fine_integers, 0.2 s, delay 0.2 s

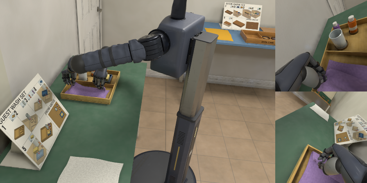R 457 83 85, -1 0 -100, -29 96 0, 2, tips 14 48 121, 21 64 125, 4 68 125, -12 61 121, -28 63 109. L 642 167 84, 0 0 -100, -93 36 0, 0, tips 16 -30 124, 20 -45 124, 4 -45 125, -13 -47 121, -28 -49 109. Base. Camera -427 1195 975, 41 -73 -54, -85 -52 6
45699,8258,8465,4624,-30991,48,246,1442,4822,12136,2053,6375,12525,444,6763,12491,-1225,6074,12133,-2774,6332,10948,64219,16676,8420,17709,-25904,-39,18,1563,-3000,12431,1969,-4490,12367,386,-4546,12504,-1266,-4683,12140,-2805,-4893,10950,0,0,0

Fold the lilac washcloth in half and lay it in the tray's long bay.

47383,4594,4895,4617,-31009,38,0,1723,6177,11512,2070,5174,12165,454,6343,12287,-1230,6221,12167,-2768,6337,10946,65986,12976,4846,17743,-25921,-14,0,1692,-5378,11601,1940,-3533,11949,452,-4113,12193,-1248,-4653,12205,-2797,-4891,10950,-2,0,2
